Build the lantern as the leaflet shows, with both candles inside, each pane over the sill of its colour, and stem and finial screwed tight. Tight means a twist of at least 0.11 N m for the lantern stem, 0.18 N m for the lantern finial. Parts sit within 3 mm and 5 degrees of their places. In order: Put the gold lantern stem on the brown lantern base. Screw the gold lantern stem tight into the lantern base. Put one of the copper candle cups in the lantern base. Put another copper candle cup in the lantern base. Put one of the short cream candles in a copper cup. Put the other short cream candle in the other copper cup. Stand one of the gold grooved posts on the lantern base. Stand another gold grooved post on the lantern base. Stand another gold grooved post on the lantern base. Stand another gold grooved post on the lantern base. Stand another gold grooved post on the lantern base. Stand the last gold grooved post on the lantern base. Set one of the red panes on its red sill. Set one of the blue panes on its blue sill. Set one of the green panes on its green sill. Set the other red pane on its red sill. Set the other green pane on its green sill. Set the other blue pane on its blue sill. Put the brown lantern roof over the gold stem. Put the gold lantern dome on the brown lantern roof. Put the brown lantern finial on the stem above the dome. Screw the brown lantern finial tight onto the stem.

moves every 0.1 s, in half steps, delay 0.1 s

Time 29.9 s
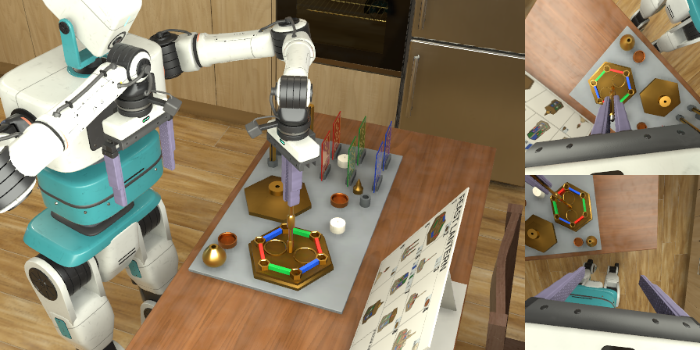C538 R443720519504600504447506415128e400665454 L511740530498600500456499590009e518683605

L504504499499590498500
L504504499499590498500
L504504499499592498500
L506504498499592498500
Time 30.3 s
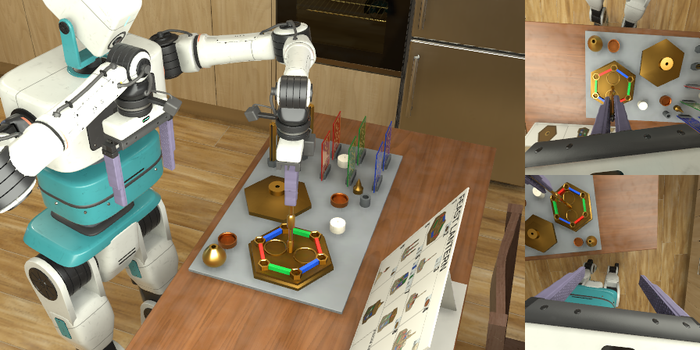C538 R443720519504600504447506415128e400665454 L512740534499600501523499597009e518685604

L506504498499586498500
L505504496499556498500
L505502496499522498500
hold
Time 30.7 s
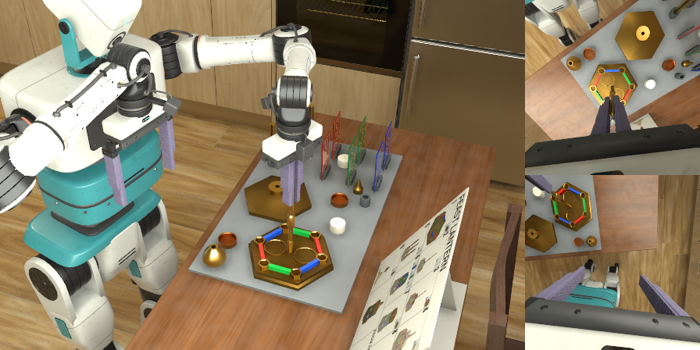C538 R443720519504600504447506415128e400665454 L514740535500600502573499569009e519686604

hold
L503504498
L502504499
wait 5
L502504499499500498506
hold
hold
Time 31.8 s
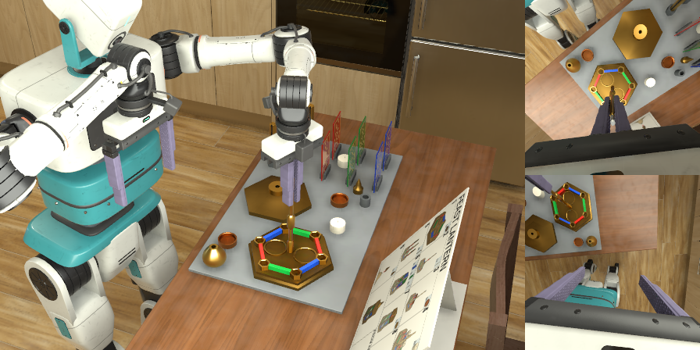C538 R443720519504600504447506415128e400665454 L514740535500600502574499567009e519687604

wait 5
L502504499497500500506
hold
hold
L502504499500500500500
hold
hold
hold
L502504499499500498500
hold
hold
